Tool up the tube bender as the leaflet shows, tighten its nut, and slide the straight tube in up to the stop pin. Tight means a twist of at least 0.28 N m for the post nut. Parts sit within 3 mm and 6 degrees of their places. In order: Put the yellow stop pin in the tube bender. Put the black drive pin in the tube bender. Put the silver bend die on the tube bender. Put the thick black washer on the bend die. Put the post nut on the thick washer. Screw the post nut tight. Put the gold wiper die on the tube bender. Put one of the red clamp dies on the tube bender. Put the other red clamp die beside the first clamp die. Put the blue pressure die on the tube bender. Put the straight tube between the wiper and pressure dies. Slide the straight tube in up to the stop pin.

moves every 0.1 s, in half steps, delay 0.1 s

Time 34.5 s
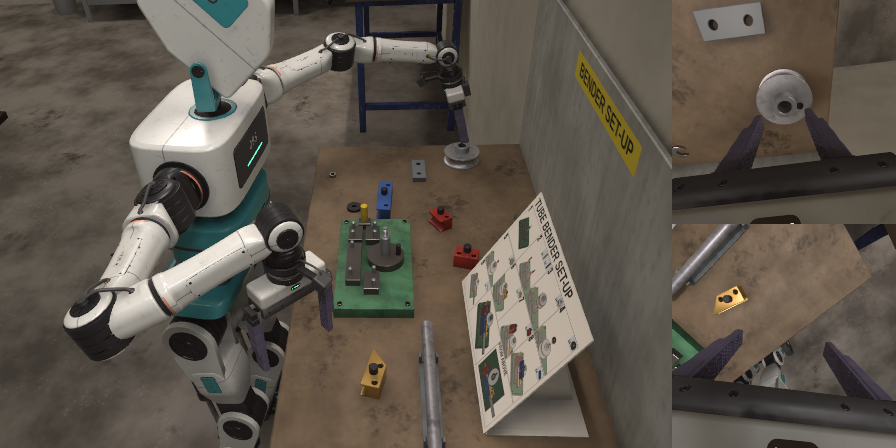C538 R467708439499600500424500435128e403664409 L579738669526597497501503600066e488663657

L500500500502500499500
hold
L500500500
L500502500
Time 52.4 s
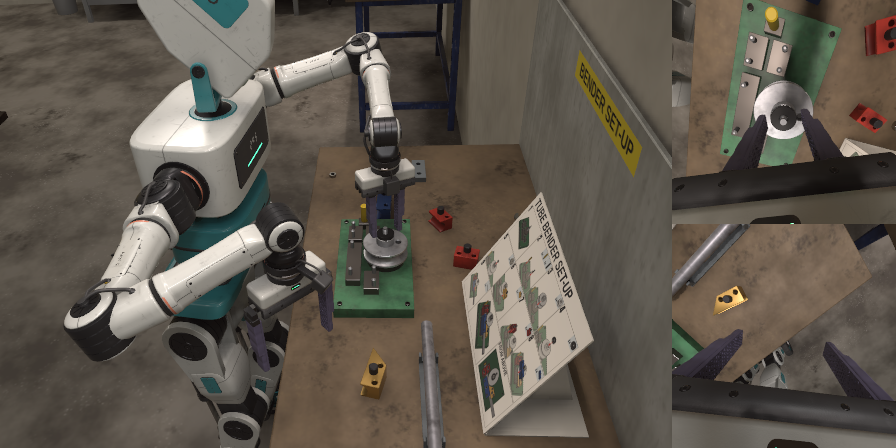C538 R467708439499600500424500435128e403664409 L517729545498600497592503538054e505648616

L485450550502490499500e479466550
L471494587500490500500
L463524610501488502500
L464530617501488502500
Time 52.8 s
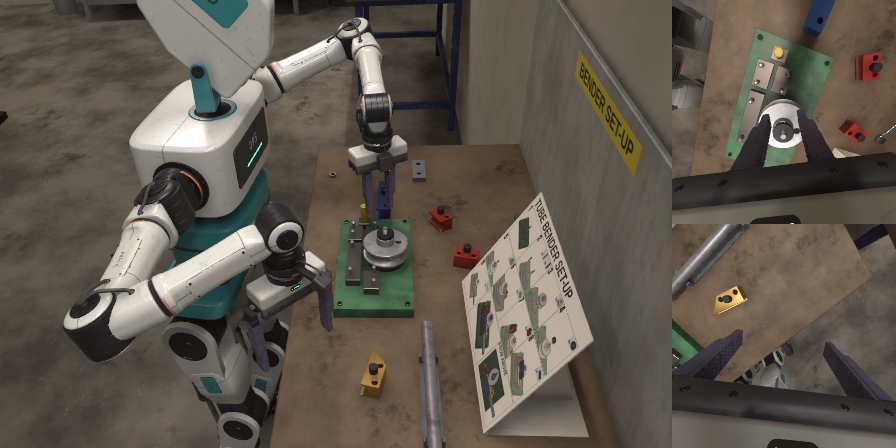C538 R467708439499600500424500435128e403664409 L513723559499600497590502544042e501643628

L462528616501488502500
L460532612501488502500
L459532608501488502500e426530600
L461532610503488500500
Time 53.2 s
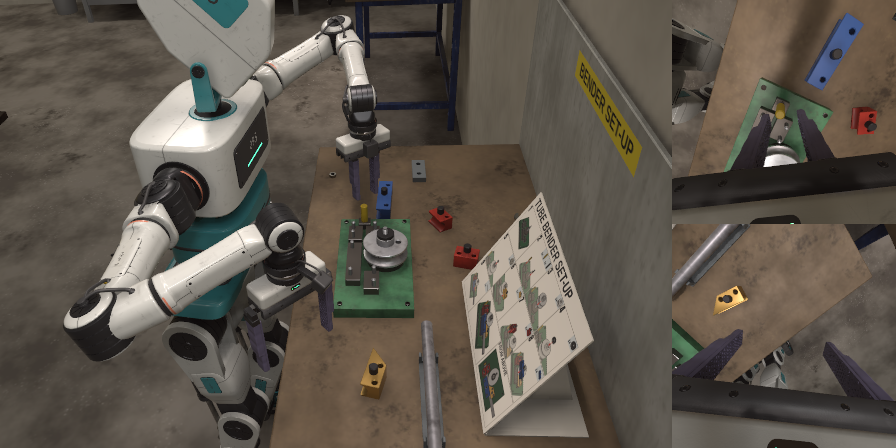C538 R467708439499600500424500435128e403664409 L504729584499600497585502552042e489649653

L461526610503488500500
L462524611501488502500
L463526613501488502500
L466528613503488500500
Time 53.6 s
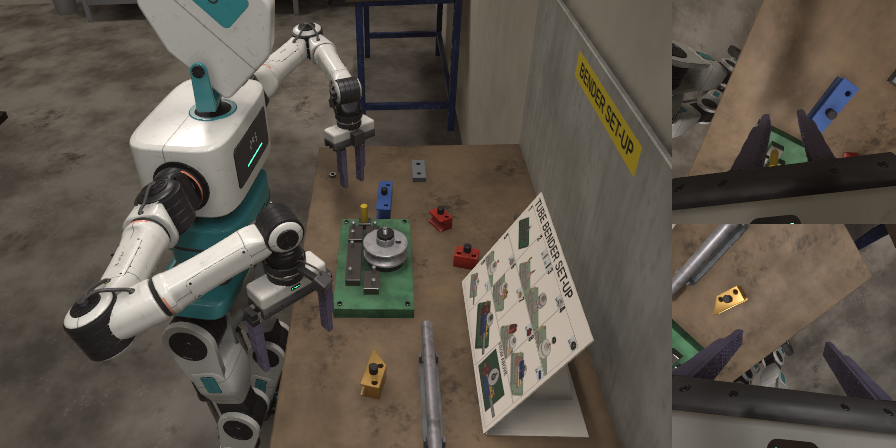C538 R467708439499600500424500435128e402664409 L496735608500600496580503560042e467660674

L466528613503486500500
L463526613503486500500e356564515
L463524613503488500500e360562497
L464524612503490500500e372550483
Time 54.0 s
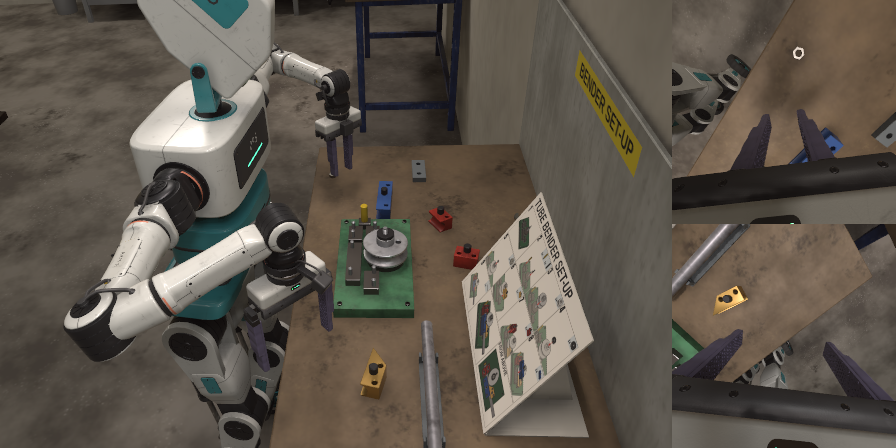C538 R467708439499600500424500435128e403665409 L488741633500600496573503568042e434675682

L468524599503490500500e396530479
L473522586504490502500e427516481
L483522562e456508487
L492522533503498500500e480502492
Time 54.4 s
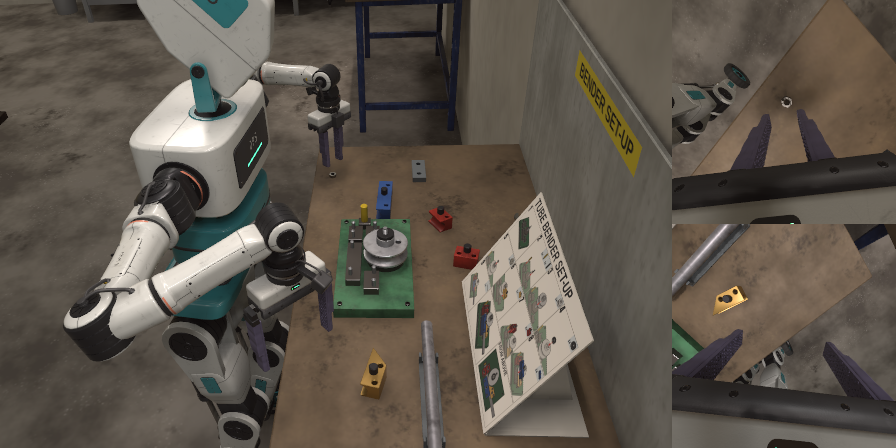C538 R467708439499600500424500435128e403664409 L481746653500600497568503573042e410683679

L498518514e490500497
hold
hold
L500500500
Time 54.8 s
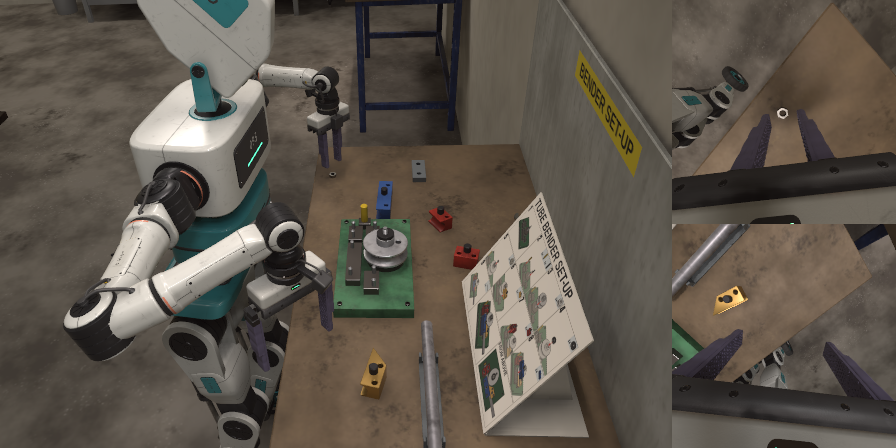C538 R467708439499600500424500435128e403664409 L481749656500600497568502573042e407683677

hold
L499506498
L499520496
L501532494
L499542496
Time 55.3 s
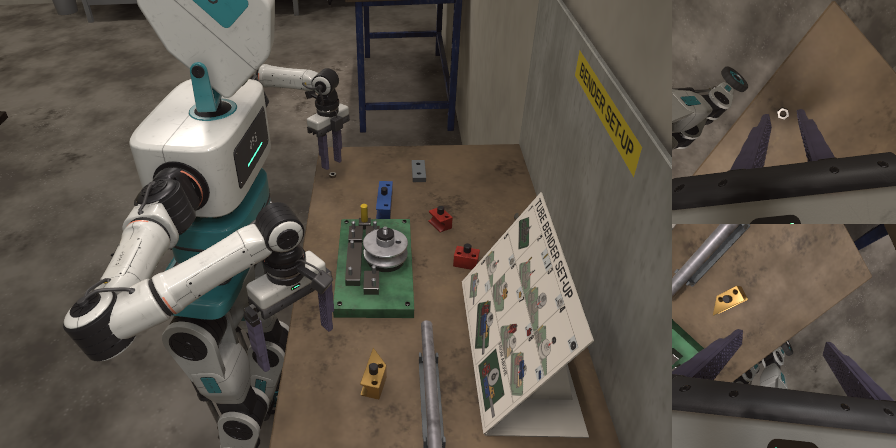C538 R467708439499600500424500435128e403664409 L480751655500600498568502573042e407683678

L500540497e503504500
L500528497
L500514500
L500506500
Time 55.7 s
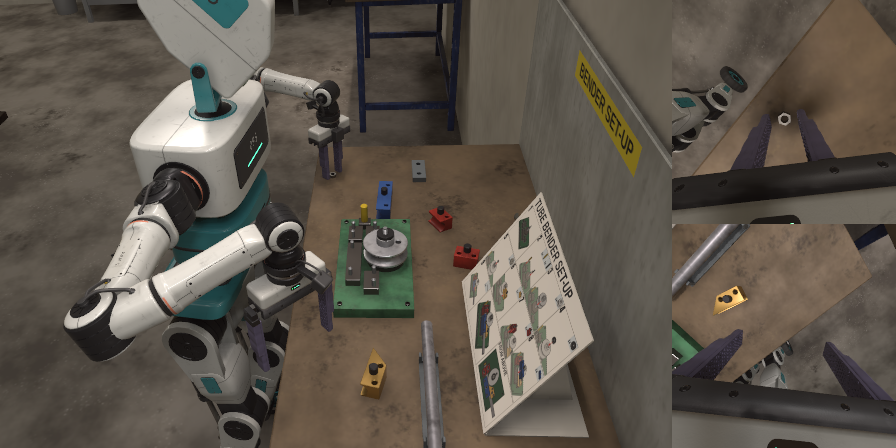C538 R467708439499600500424500435128e403664409 L481759654499600498568502573042e408683678

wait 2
L500500500500500500460
L500500500500500500460
L500500500500500500460
hold
